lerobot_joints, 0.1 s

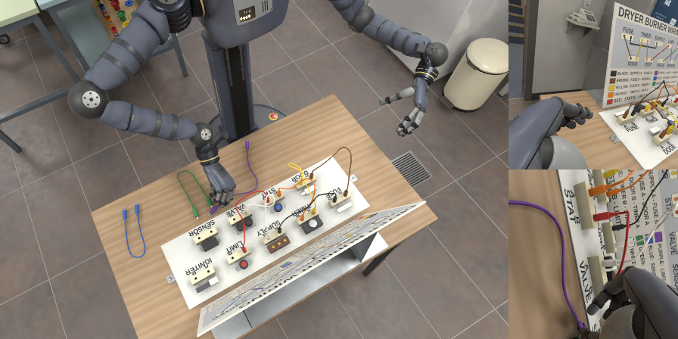R joints 75 67 -122 121 -3 -59 64, 463 -343 27, 26 -49 -83, 91 42 3, 8, tips 15 30 124, 16 63 125, 6 43 75, -10 40 66, -22 39 60. L joints 17 31 3 88 88 -74 0, 539 236 139, -16 -79 -59, -96 25 -9, 96, tips 15 12 123, 21 -106 124, 4 -106 125, -13 -107 122, -28 -104 102. Torso joints 764. Camera 941 -442 1131, -42 20 -89, 51 86 -4
{"right_j1.pos": 75.3, "right_j2.pos": 67.4, "right_j3.pos": -122.3, "right_j4.pos": 120.9, "right_j5.pos": -2.8, "right_j6.pos": -59.2, "right_j7.pos": 64.1, "right_grip.pos": 8, "right_thumb_x.pos": 15.0, "right_thumb_y.pos": 30.5, "right_thumb_z.pos": 124.3, "right_index_x.pos": 15.6, "right_index_y.pos": 63.3, "right_index_z.pos": 125.4, "right_middle_x.pos": 6.4, "right_middle_y.pos": 43.3, "right_middle_z.pos": 74.7, "right_ring_x.pos": -10.3, "right_ring_y.pos": 40.4, "right_ring_z.pos": 66.3, "right_little_x.pos": -21.7, "right_little_y.pos": 39.0, "right_little_z.pos": 59.9, "left_j1.pos": 16.9, "left_j2.pos": 31.4, "left_j3.pos": 2.5, "left_j4.pos": 88.3, "left_j5.pos": 87.8, "left_j6.pos": -74.1, "left_j7.pos": -0.4, "left_grip.pos": 100, "left_thumb_x.pos": 15.0, "left_thumb_y.pos": 12.0, "left_thumb_z.pos": 123.1, "left_index_x.pos": 21.1, "left_index_y.pos": -105.7, "left_index_z.pos": 124.2, "left_middle_x.pos": 4.0, "left_middle_y.pos": -106.2, "left_middle_z.pos": 125.3, "left_ring_x.pos": -12.5, "left_ring_y.pos": -106.9, "left_ring_z.pos": 121.5, "left_little_x.pos": -28.1, "left_little_y.pos": -104.4, "left_little_z.pos": 102.2, "t1.pos": 764.2}

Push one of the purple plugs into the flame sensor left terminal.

{"right_j1.pos": 73.9, "right_j2.pos": 66.5, "right_j3.pos": -122.2, "right_j4.pos": 119.5, "right_j5.pos": -4.0, "right_j6.pos": -58.9, "right_j7.pos": 65.2, "right_grip.pos": 8, "right_thumb_x.pos": 14.9, "right_thumb_y.pos": 30.4, "right_thumb_z.pos": 124.3, "right_index_x.pos": 15.5, "right_index_y.pos": 62.9, "right_index_z.pos": 125.5, "right_middle_x.pos": 6.4, "right_middle_y.pos": 43.3, "right_middle_z.pos": 74.7, "right_ring_x.pos": -10.4, "right_ring_y.pos": 40.6, "right_ring_z.pos": 65.7, "right_little_x.pos": -21.4, "right_little_y.pos": 39.0, "right_little_z.pos": 60.0, "left_j1.pos": 16.9, "left_j2.pos": 31.4, "left_j3.pos": 2.5, "left_j4.pos": 88.2, "left_j5.pos": 87.8, "left_j6.pos": -74.1, "left_j7.pos": -0.4, "left_grip.pos": 100, "left_thumb_x.pos": 15.0, "left_thumb_y.pos": 12.0, "left_thumb_z.pos": 123.1, "left_index_x.pos": 21.1, "left_index_y.pos": -105.6, "left_index_z.pos": 124.2, "left_middle_x.pos": 4.0, "left_middle_y.pos": -106.2, "left_middle_z.pos": 125.3, "left_ring_x.pos": -12.6, "left_ring_y.pos": -106.9, "left_ring_z.pos": 121.5, "left_little_x.pos": -28.2, "left_little_y.pos": -104.4, "left_little_z.pos": 102.2, "t1.pos": 764.3}
